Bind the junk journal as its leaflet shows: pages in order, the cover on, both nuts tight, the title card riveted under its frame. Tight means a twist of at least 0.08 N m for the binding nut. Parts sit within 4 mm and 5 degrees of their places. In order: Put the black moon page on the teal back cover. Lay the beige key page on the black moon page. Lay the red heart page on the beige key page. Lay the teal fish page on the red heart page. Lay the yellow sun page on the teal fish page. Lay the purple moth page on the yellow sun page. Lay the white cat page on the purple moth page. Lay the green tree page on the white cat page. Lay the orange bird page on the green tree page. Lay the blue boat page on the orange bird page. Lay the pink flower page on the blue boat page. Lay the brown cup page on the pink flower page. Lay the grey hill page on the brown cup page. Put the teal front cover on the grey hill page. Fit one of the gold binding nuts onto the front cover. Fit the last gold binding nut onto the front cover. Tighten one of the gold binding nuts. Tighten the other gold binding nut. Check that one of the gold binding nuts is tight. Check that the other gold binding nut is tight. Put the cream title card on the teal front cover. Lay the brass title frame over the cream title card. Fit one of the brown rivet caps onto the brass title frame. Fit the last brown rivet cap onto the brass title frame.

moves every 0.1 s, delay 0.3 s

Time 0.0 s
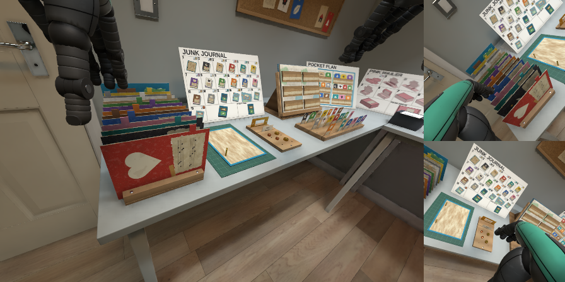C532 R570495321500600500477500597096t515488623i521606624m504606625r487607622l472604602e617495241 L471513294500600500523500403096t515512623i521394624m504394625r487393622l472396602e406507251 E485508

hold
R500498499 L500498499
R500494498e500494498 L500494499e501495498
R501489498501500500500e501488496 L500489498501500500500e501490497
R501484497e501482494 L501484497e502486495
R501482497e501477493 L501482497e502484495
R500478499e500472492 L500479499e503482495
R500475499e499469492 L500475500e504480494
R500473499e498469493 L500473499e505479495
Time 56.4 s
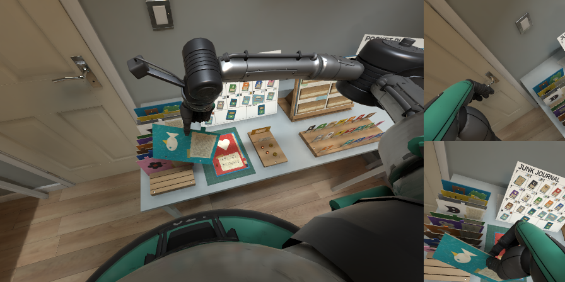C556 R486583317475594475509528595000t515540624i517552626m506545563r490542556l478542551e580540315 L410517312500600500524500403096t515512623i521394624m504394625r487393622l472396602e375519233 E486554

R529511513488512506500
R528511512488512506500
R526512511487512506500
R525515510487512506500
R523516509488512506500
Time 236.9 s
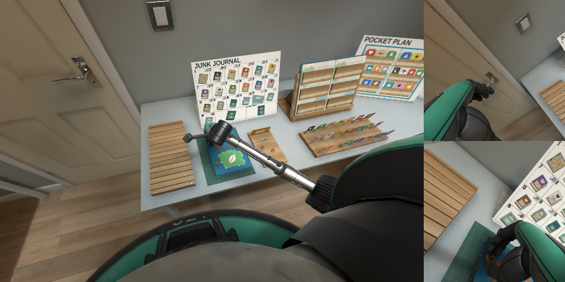C555 R499639345501600500472500596014t514532623i524561624m506561623r490543556l478542551e575595273 L410517312500600500524500403096t515512623i521394624m504394625r487393622l472396602e375520233 E486554

R501499502499449501500t501498501i500502501m500502501r500499504l500499503
R501499503500450501500
R500499503500450501500r500500502l500500502
R500499502499449501500
R499499501499448501500r500500502
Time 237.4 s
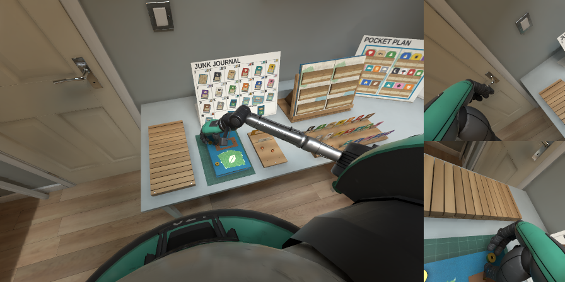C555 R500640345501600500403501524021t515529624i524565625m506564625r490541562l478541556e588578290 L410518312500600500524500403096t515512623i521394624m504394625r487393622l472396602e375520233 E486554

R498499500499448501500r500500502l501500501
R498500500499448500500r500500502
R499501500499447500500l500499501
R500500500500459500500t500505500i500495500m500495500r500500501l500499501
R500499500500480499500
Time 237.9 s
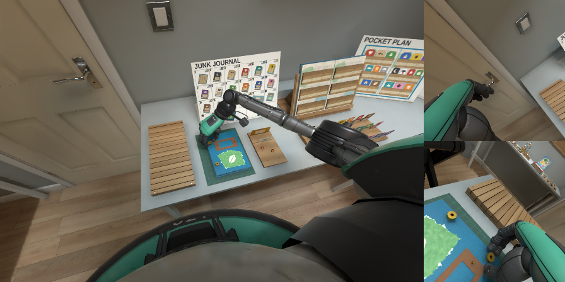C555 R500640346500600501418500443021t515529624i524565625m506565625r490541564l478540558e575575301 L410518312500600500524500403096t515512623i521394624m504394625r487393622l472396602e375520233 E486554

R500499500500494499500t500505500i500495500
Rt500503499i499498499m500499499
Rt501508497i499496498m500497498r500500498l501500498
Rt501509497r500500497
Rt501509497i499496499m500496499r500500497l501501497
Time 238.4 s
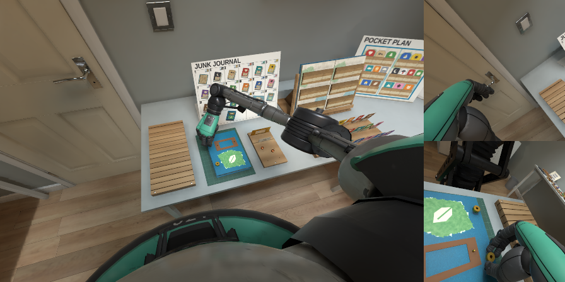C555 R500640346500600500452500412013t515533624i524561626m506560625r490541566l478539559e559571308 L410518312500600500524500403096t515512623i521394624m504394625r487393622l472396602e375520233 E486554

R500499499500511500500t501513496i499493498m500494498r500500497
R501499499500532500500r500500497l501500498
R501500499500546500500t501513496i499492498r500500497l500500498
R501500499500551501500t502514495m500495498l500500498
R501500499500552501500t503515495r500501497l500500498
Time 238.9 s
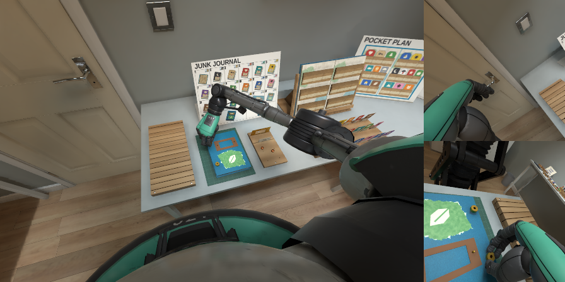C555 R500640345500600500442501419009t515535623i524560625m506558624r490541562l479540556e561572307 L410518312500600500524500403096t515512623i521394624m504394625r487393622l472396602e375520233 E486554

R501500499500552500500l500501498e541504475
R500500499500551500500t503512496r500501498l500501498
R499500498500550501500t503510497i498494498m499495498r500501498l500501498e522510473
R499500498501549501500t503508498i498495498m499496498e510520468
R499501499501550500500t503508498r500501499l500501499
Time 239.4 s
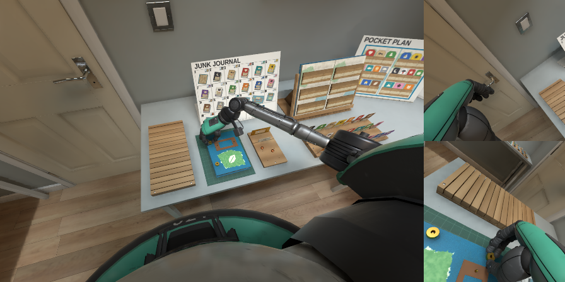C555 R500640346501600500400501500008t514536623i524559625m507559624r490541558l478541553e583577295 L410518312500600500524500403096t515512623i521394624m504394625r487393622l472396602e375520233 E486554

R499501499501552500500t503507498i499496498m500497499
R499501500501552500500
R499501500500552499500t503509497
R499501500500552499500t503510497i499495499
R499501500501552499500t503511497m500497499
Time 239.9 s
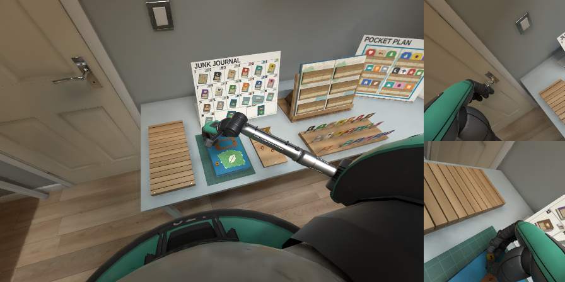C555 R500639345499600500448500585009t514535624i524559625m506558624r490542556l478542551e584590277 L410517312500600500524500403096t515512623i521394624m504394625r487393622l472396602e375520233 E486554

R499501500500552499500i499494498m500496498e447514492
R499501500500552498500e446506502
R499501500500552498500
R499501500500543498500t502506498i499497499m500498499
R499501500500523499500t500501500i500500501m500500501
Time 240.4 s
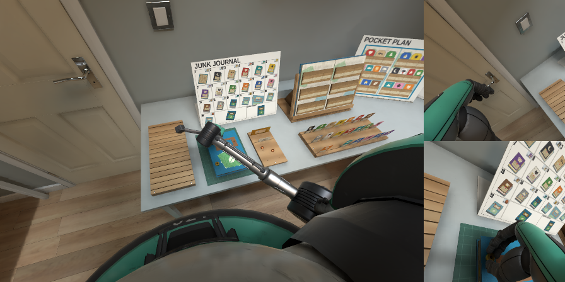C555 R500639345498600500531501595008t514535624i524559625m506558624r490542556l478542551e564599270 L410517312500600500524500403096t515512623i521394624m504394625r487393622l472396602e375520234 E486554

R499501500500497499500t500499500i500501500m500501500
R500500500499471499500t501499500i500502500m500502500e531502500
R501499500499454499500t501498500i500503500m500502500
R501498500500449500500t500498500i500503500m500503500
R501499500500448500500t500497500i500503500m500503500e555489506
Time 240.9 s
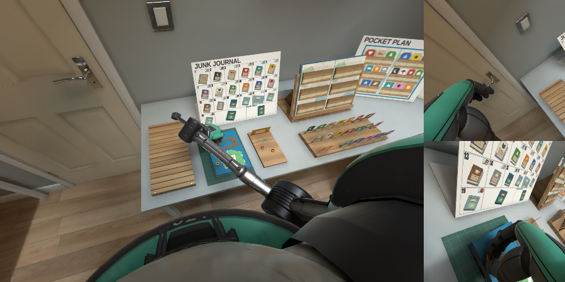C555 R500639345500600500557500582012t514533624i524560625m506560624r490542556l478542551e552600271 L410518312500600500524500403096t515512623i521394624m504394625r487393622l472396602e375520233 E486554

R500499500500448500500
R500499500500448500500m500502500r500498503l500499501
R501499500500448501500t500499500i500501500r500498506l501498505
R502500500499448501500t500499500m500501501r500498506l500499503
R502500501499448501500m501501501r500500503l501499505
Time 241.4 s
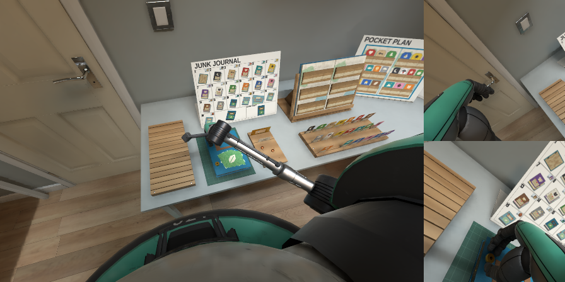C555 R499639345501600500466500594019t515530624i524564625m506563624r490542557l478542551e579593275 L410517312500600500524500403096t515512623i521394624m504394625r487393622l472396602e375520233 E486554

R502499502500449501500r500500502l501499504
R501499502500450501500r500500502
R500500502499450501500r500500502l500500502
R500499502499449501500r500500502l500500502
R499499502499448501500r500500502
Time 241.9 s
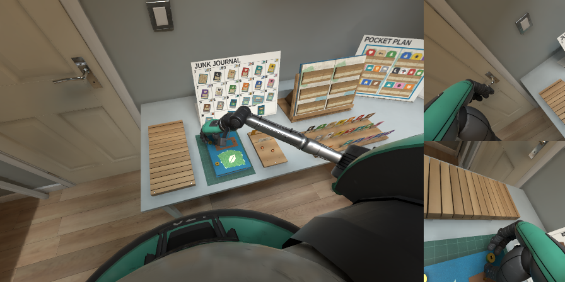C555 R500639345501600501404501528021t515529624i524565625m507565625r490540563l479539558e589579289 L410517312500600500524500403096t515512623i521394624m504394625r487393622l472396602e375520233 E486554

R499500501500448500500
R498501501500448500500
R499501500499448500500
R499500500499455500500t500504500i500496500m500495500
R499499500500475499500
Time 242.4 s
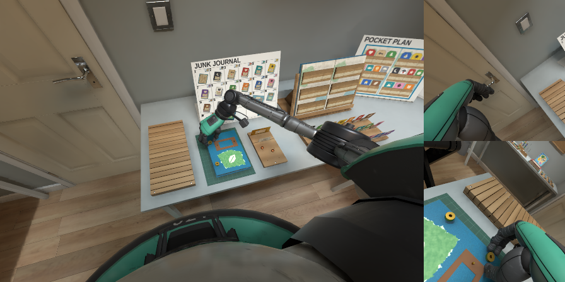C555 R500639346500600501416501446021t515529624i524565625m507565625r490540566l479539560e576576300 L410517312500600500524500403096t515512623i521394624m504394625r487393622l472396602e375520233 E486554

Rt500504500i500495500m500495500
Rt500501500i500499500m500499500
Rt501509497i499496498m499496497r500500498l500500498
Rt502517494i498492497m499492496r500500497
Rt502511496i499494498m500494497r500500497l501500497
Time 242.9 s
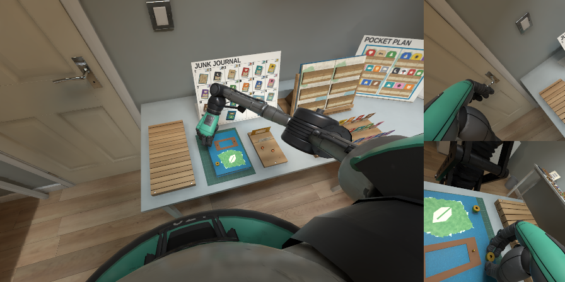C555 R500640346500600501452500412013t515533624i524561626m507560626r490540566l479539560e560572308 L410517312500600500524500403096t515512623i521394624m504394625r487393622l472396602e375520233 E486554

R500499500499507500500t501511496i499494498m500495498r500500497
R500500499500527500500i499493498r500500497l501500498
R501501499500544500500t501512496m500495498r500500497l500500498
R501501499500551501500t501513496i498492498r500500497l500500498e547511477
R501501500500552501500t502515495i498492497m500494498l500500498
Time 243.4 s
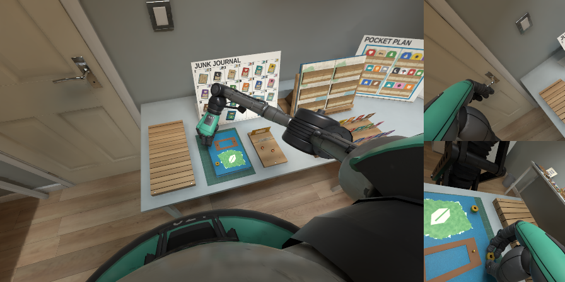C555 R500640346501600500437501422009t515535623i524560625m506558624r490540561l479539556e564573306 L410517312500600500524500403096t515512623i521394624m504394625r487393622l472396602e375520233 E486554

R501501500500552500500t503516495r500501498l500501498
R500501499500551500500i498491497l500501498
R500501498501550501500t503514495i499492497r499501498l500501498e525510473
R500501498501549501500t503512496i499493498m499495498e512519469
R499501499500550500500t503511496i499494498r499501499l500501499
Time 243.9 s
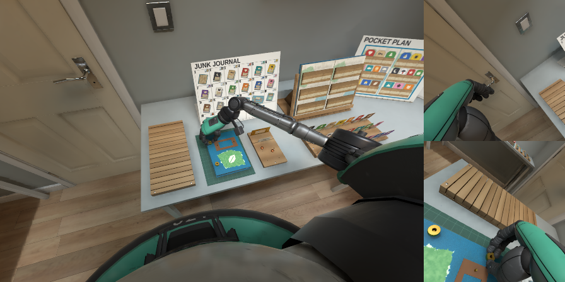C555 R500640346501600500400501505008t514536623i524560625m507558624r491541558l479540553e586578293 L410518312500600500524500403096t515512623i521394624m504394625r487393622l472396602e375520233 E486554

R499501499500551500500t503510497r500502499l500501499
R499501499501552500500m500496498
R498501500501553499500t503509497
R499501500500553499500i498495498m500497499
R499501500500552499500
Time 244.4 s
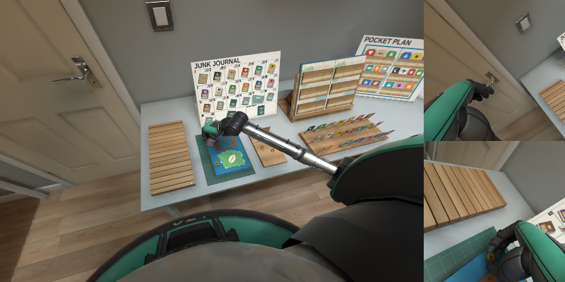C555 R500640345500600499437500577008t514536623i524559625m506557624r490542556l478542551e587586281 L410517312500600500524500403096t515512623i521394624m504394625r487393622l472396602e375520233 E486554

R499501500500552499500t503511497
R499501500500552499500e450506503
R499501500500552498500
R499501501500546498500t502508498i500496499e452497508
R499501500500527499500t501502499i500499500m500499500
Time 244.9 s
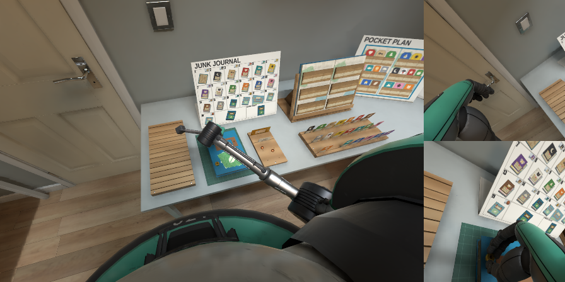C555 R500639345498600499528501596008t514535623i523559625m506557624r490543556l478542551e565599270 L410517312500600500524500403096t515512623i521394624m504394625r487393622l472396602e375520233 E486554

R500500500500502499500t500499500i500501500m500501500
R500500501500476499500t501498500i499502500m500501500
R500500500500457499500t501498500i500503500m500502500
R500499499500449500500t501498500i500503500m500503500e555495502
R500499499500448500500i500501500m500503500
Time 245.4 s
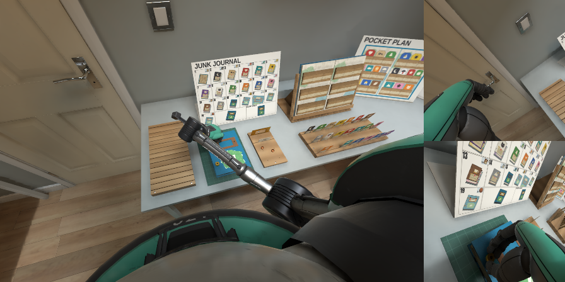C555 R500639345499600500566500575010t513534624i523560625m505558625r490543556l478542551e549599272 L410518312500600500524500403096t515512623i521394624m504394625r487393622l472396602e375520233 E486554

R501499500499449500500m500503500
R501499500499449500500t500498500i500501500m500503500r500497503l500499501
R501499500500448501500i500502500m501503500r500498506l501498505e544473520
R501499500500448501500t501498501i501502501r500499505l500499504
R502499502499450501500r500500503l501498503
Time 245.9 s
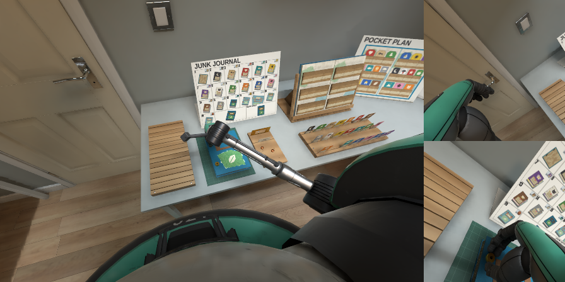C555 R500639345501600500480500598016t514531624i523562625m505563625r490543556l478542551e574595274 L410518312500600500524500403096t515512623i521394624m504394625r487393622l472396602e375520233 E486554

R501499503499451501500r500500502l500499504
R501499503499451501500m500500501r500500502l501499504
R500499502499451501500r500500502
R500499502499450501500r500500502
R500499501499449501500i500501500r500500502
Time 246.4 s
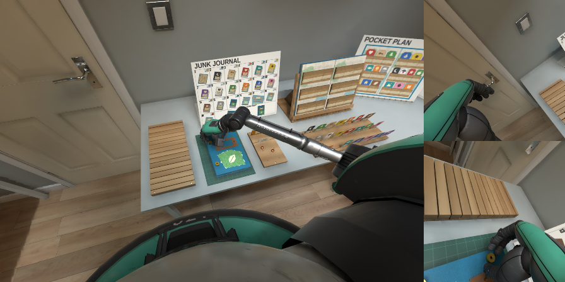C555 R500639345501600500409501541021t515529625i524565626m506565625r490540563l478539557e590580287 L410517312500600500524500403096t515512623i521394624m504394625r487393622l472396602e375520233 E486554

R499500501499448501500r500500502
R499501501499448500500
R499501500499448500500
R499501500499451500500t499503500i500496500m500496500
R498499500499469500500t499505500i500494500m500494500
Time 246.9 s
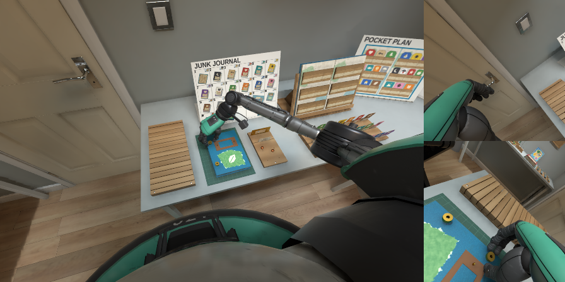C555 R500640346500600501413500451021t515529625i524565626m506565626r490540566l479539559e578575300 L410517312500600500524500403096t515512623i521394624m504394625r487393622l472396602e375520233 E486554

R499499500500488499500t499501500i500498500m500499500
Rt501514496i499493498m499493497r500500499l500501499
Rt502517494i498491497m499492496r500500497l500500497
Rt501514495i498492497m500493497l501500497
R500499499m500495498r500500497l501500497
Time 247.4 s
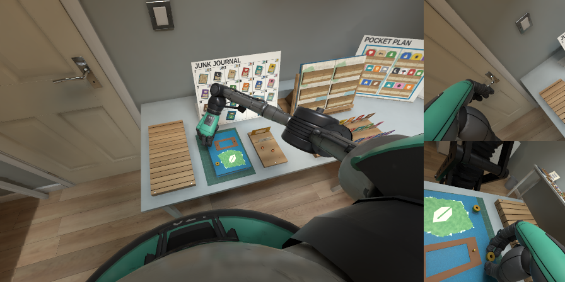C555 R500640346500600500452500412014t515533624i524562626m506561626r490540566l479539559e560571308 L410517312500600500524500403096t515512623i521394624m504394625r487393622l472396602e375520233 E486554

Rt501512496r500500497
Rr500500497l500500498
Ri499493498r500500497l500500498
hold
Rr500501497l500501498
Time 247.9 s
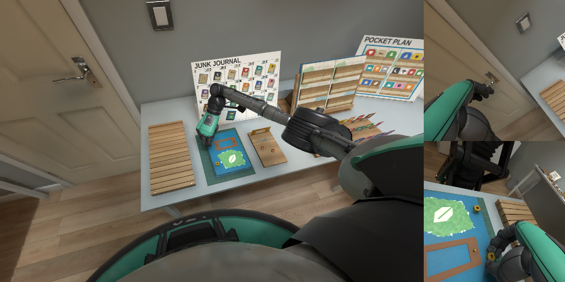C555 R500640346500600500452500412009t515535624i523560625m506559624r490540561l479539555e560571308 L410517312500600500524500403096t515512623i521394624m504394625r487393622l472396602e375520233 E486554

R500498499
Rt501511496i499494498m500496498
Rr499501499l500501499
Rt501510497
Rl500501499
R501499500500512500500r500501499
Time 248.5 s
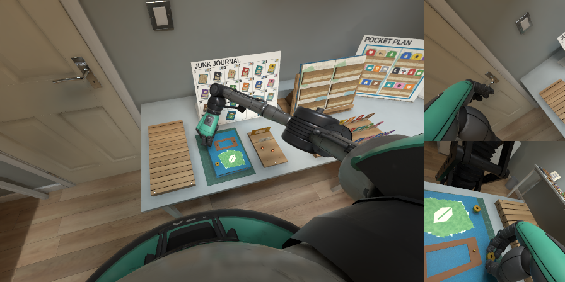C555 R500640345500600500452500412009t515536623i524560625m506559625r490541557l479541552e560571308 L410517312500600500524500403096t515512623i521394624m504394625r487393622l472396602e375520233 E486554

R501499499500532500500
R501499499500546500500
R501499499500551501500e547509477
R501500499500552501500m500497499
R500500499500552501500
R500500499500551501500
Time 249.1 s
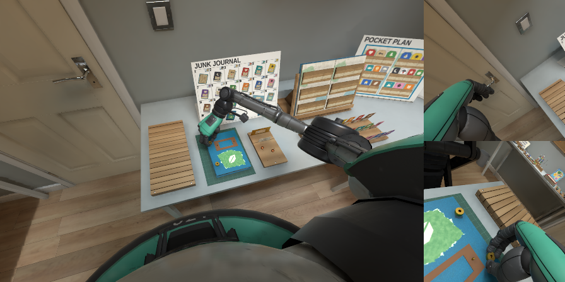C555 R500640345501600500416501445009t514536623i524560625m506559624r490542556l478541551e570575303 L410517312500600500524500403096t515512623i521394624m504394625r487393622l472396602e375520233 E486554

R499500499500550501500e521512472
R499500499500549500500t502509497
R499500499501549500500e499523471
R499500499501549500500t502508497i499495498
R499501500501551500500
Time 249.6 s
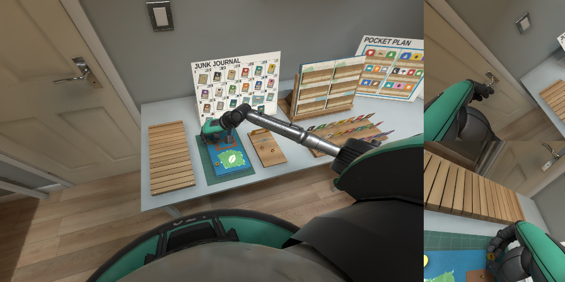C555 R500640345500600499410501544008t514536623i524560625m506559625r490542556l478541551e589580287 L410518312500600500524500403096t515512623i521394624m504394625r487393622l472396602e375520233 E486554

R499501500500552500500
R499500500500552499500t503511497i499495499
R499501500500552498500t504513496i499494498m500496498
R499501500500552498500
R499501500500552499500m500496499e448508501
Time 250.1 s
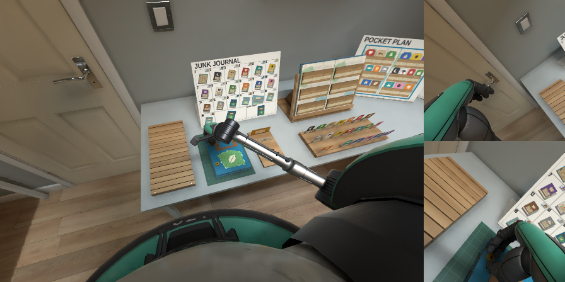C555 R500640345499600499473500596008t513536623i524559625m506558624r490542556l478541551e581592275 L410517312500600500524500403096t515512623i521394624m504394625r487393622l472396602e375520233 E486554

R499501501500552499500
R499501500500544498500t502507498i499497499m500498499
R499501500499524498500t500501500i500500501m500500499
R500501500499500499500t500499500i500501500m500501499
R501500500499474500500t501498500i500502500m500501500e529501500
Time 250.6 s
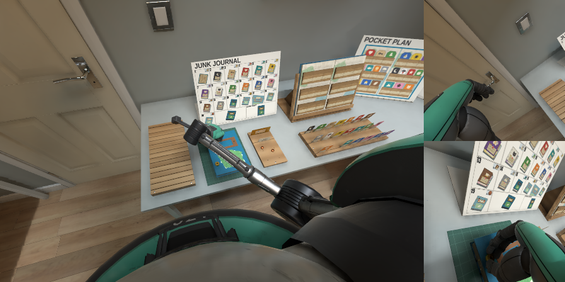C555 R500639345499600501562500578007t514536623i524558624m506558625r490542556l478541551e554599271 L410517312500600500524500403096t515512623i521394624m504394625r487393622l472396602e375520234 E486554

R501500499500456500500t501498500i500503500m500502501
R501499499500449500500t500498500i500503500m500503500
R500499499500447500500t500498500m500503500e555488506
R500499500500447500500
R500499500500448500500t501498500i500502500m500502500r500500503l500500503
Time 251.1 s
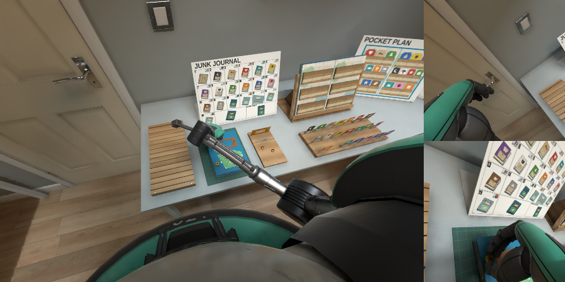C555 R500639345500600500526500597014t514532624i524561625m506561624r490542556l478541551e563599272 L410517312500600500524500403096t515512623i521394624m504394625r487393622l472396602e375520233 E486554

R501500500499448500500m500502501r500499504l500499503
R501500500499448501500t501498501i500502501m501502501r500500505l501498506
R501499501499450501500r500499505
R501499501499451501500m500501500r500500503l500500503
R501499502499451501500m500501500r500500502l500500502
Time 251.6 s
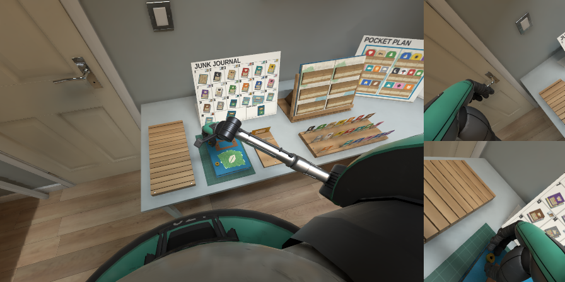C555 R500639345501600500443501582019t515530624i524564625m506564625r490542560l478541554e583590278 L410518312500600500524500403096t515512623i521394624m504394625r487393622l472396602e375520233 E486554

R501499502500450501500r500500502
R501499502499449501500
R500499501499448501500r500499501l500500501
R499499500499448501500r500499501
R498500500499448501500
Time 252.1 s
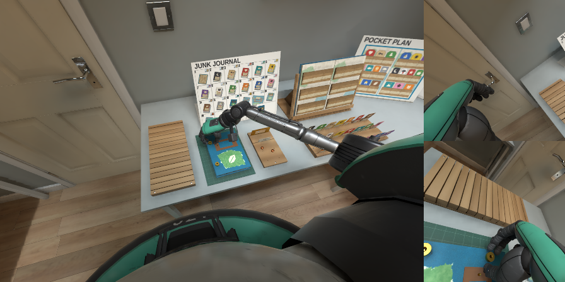C555 R500640345501600501400501495021t515529625i524565626m506565625r490541565l479539559e585577295 L410518312500600500524500403096t515512623i521394624m504394625r487393622l472396602e375520233 E486554

R498500500499448500500
R498500500499452500500t500505500i500496500m500497500
R499499500499471500500t500506500i500494500m500495500
hold
R501500499500498499500t500503499i499498499m500499500
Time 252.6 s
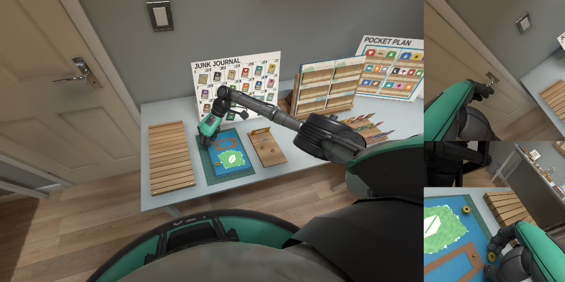C555 R500640345499600500444500417019t515530625i524564626m506565625r490540566l478539559e563572307 L410518312500600500524500403096t515512623i521394624m504394625r487393622l472396602e375520233 E486554

Rt500501499i499498499m500497500
R500500500
Rt500502500m500499500
R500500500500505500500t501507498i500497499m500498498r500500499l501500499
R500500500500523500500t501511497i499495499m500496498r500500497l501500497
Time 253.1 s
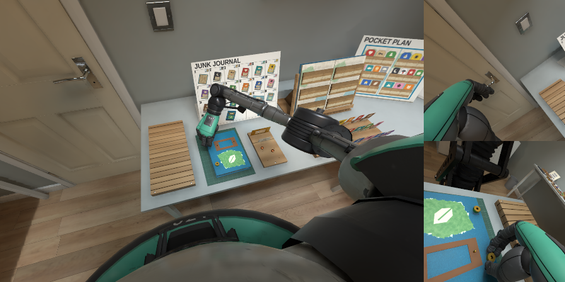C555 R500640345500600500452500412012t515533624i523560625m506561626r490540566l478539559e559572308 L410518312500600500524500403096t515512623i521394624m504394625r487393622l472396602e375520233 E486554

R500500500500541500500t501509497
R501500499500550501500t501507498i499496499m500497499r500500497l500500497e548511478
R501500499500552501500t501507498r500500497
R500500500500552500500l501501498
R500500500501551500500r500500497l501501498
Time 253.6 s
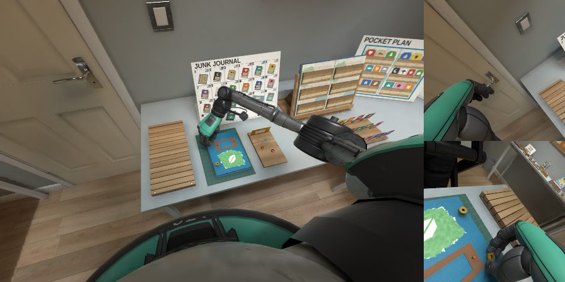C555 R500640345501600500421501439010t515535624i524560626m507560625r490540563l479540557e568574304 L410518312500600500524500403096t515512623i521394624m504394625r487393622l472396602e375520233 E486554

R500500499501550501500t502507498l500501498e526509473
R500500499500549501500t502506498r500501497l500500498e515516471
R500501500500549501500l500500498
R500501500501549500500l500501499
R499500500501550499500t502507498r499501499l500501499
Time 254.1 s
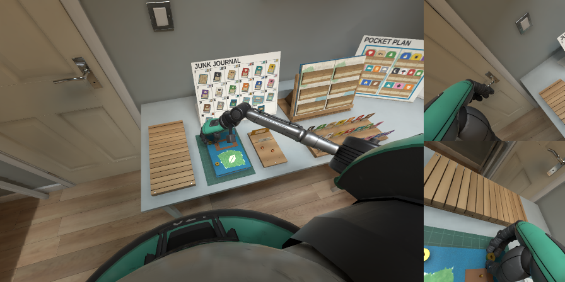C555 R500640345501600500404501529010t514535624i524560626m507560625r490540559l479541553e588578291 L410518312500600500524500403096t515512623i521394624m504394625r487393622l472396602e375520233 E486554

R499500500500552499500i499495498
R499501500500553500500t502508498r500501499
R499501500500552499500r500501499
R499500500500552499500t502509498
R499500500500552499500e445511496
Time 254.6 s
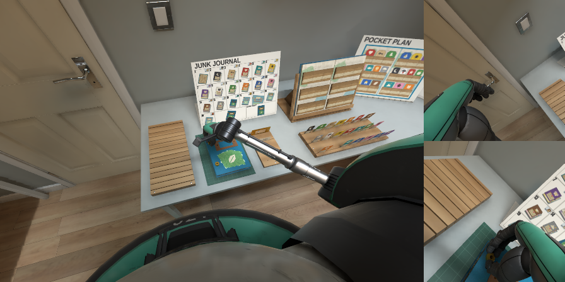C555 R500640345499600500466500594009t515535624i524559625m507560625r490542557l478542551e583591277 L410517312500600500524500403096t515512623i521394624m504394625r487393622l472396602e375520233 E486554

R499501500499552498500
R499501500499550498500t502507498i499497499e446499506
R499501500499533498500t501503499i500499500m500499500
R500501500499510498500t500499500i500501500m500501500
R501500499499483499500i500502500m500501500
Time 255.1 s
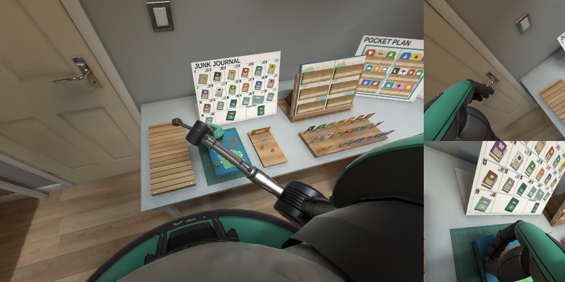C555 R500640345499600501564500577009t514535624i523558625m507559624r490542556l478542551e551599272 L410518312500600500524500403096t515512623i521394624m504394625r487393622l472396602e375520233 E486554

R501499499500461500500t501499500i500503500m500503500
R501499499500451500500t501498500i500503500m500503500
R501499499499449500500t500497500i500503500m500504500e556491505
R500500499499448500500t500497499m500502500
R500500500500448500500i500502500m500502500r500500503l500499502
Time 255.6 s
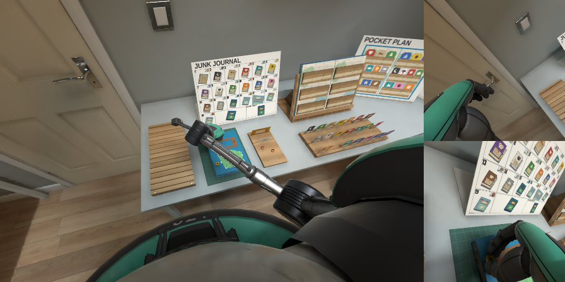C555 R500639345500600501542499591014t515532624i524561625m507561625r490542556l478542551e556599271 L410517312500600500524500403096t515512623i521394624m504394625r487393622l472396602e375520233 E486554

R500500500500448501500t500498500r500499504l500498505
R501499500499448501500m500501501r500497504l500499504
R501499500499449501500i500501501r500499505
R501500501499450501500r500499505l500500502
R501500502499450501500r500501503
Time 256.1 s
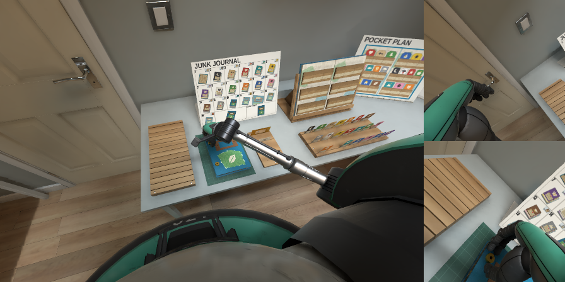C555 R500639345501600500442500581021t515528624i523564625m507565625r490541560l478540555e585588279 L410517312500600500524500403096t515512623i521394624m504394625r487393622l472396602e375520233 E486554

R501499502499451501500r500500502l500500502
R500498502499450501500r500500502
R500499501499449501500l501500501
R499499501499448501500
R498500500499447501500l501500501
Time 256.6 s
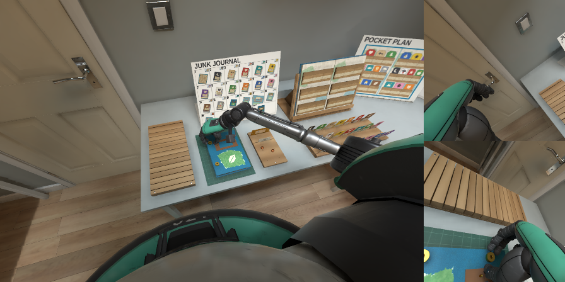C555 R500639345501600500400501503022t514528624i524565626m507565626r490540565l478540558e586577294 L410517312500600500524500403096t515512623i521394624m504394625r487393622l472396602e375520233 E486554

R498500500499447500500l500499501
R498500500499448500500t500501500i500497499m500498499l500499501
R498500500499463500500t500504500i500494499m500494499
R499499499500484500500i500495500m500495500
R501499499500496499500t500504500m500496500
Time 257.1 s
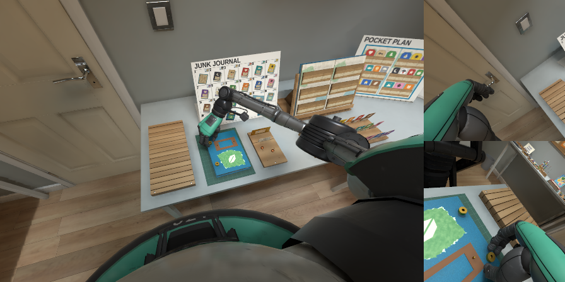C555 R500640346500600500440500420021t515528624i523564626m507565625r490540566l479539559e564573306 L410517312500600500524500403096t515512623i521394624m504394625r487393622l472396602e375520233 E486554

Rt499500500i500499500m499500500
Rt500506498i499497498m500498498r500500498l500500499
Rt501513496i499494497m500494497r500500497l501500497
Rt502514495i499493497m500493497r500500497
Ri499494498r500500497l501501497
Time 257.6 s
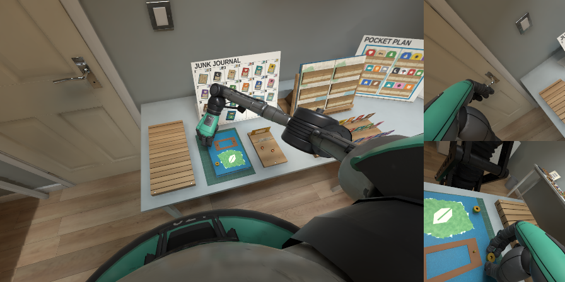C555 R500640345500600500452500412012t515533624i523560625m506560625r490540566l478539559e559572308 L410517312500600500524500403096t515512623i521394624m504394625r487393622l472396602e375520233 E486554

R500499500500506500500i499494498r500500497
R500500499500525500500t501512496r500500497l500500498
R501500499500543501500i499493498m500493497r500500497l500500498
R501500499500551501500t501514495i498492497m500493497l500500498e549511477
R501500499500552500500t502516494i498492497m499492496r500501497l500501498
